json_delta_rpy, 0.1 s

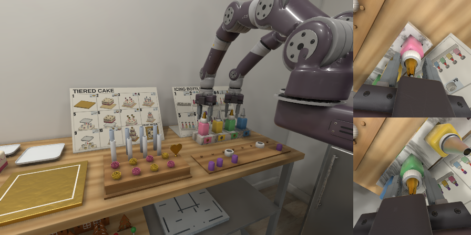R 534 -35 128, 0 0 -100, 60 80 0, 47. L 534 144 129, -1 0 -100, 87 50 -1, 47. Base. Camera -160 608 376, 87 -39 -29, -40 -92 3

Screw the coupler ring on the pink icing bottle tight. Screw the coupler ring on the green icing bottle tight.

{"right": {"rotation": {"roll": 0.0, "pitch": 0.0, "yaw": 10.7}}, "left": {"position": {"x": 0.0, "y": -0.1, "z": -0.4}, "rotation": {"roll": -0.1, "pitch": 0.1, "yaw": 10.5}}}
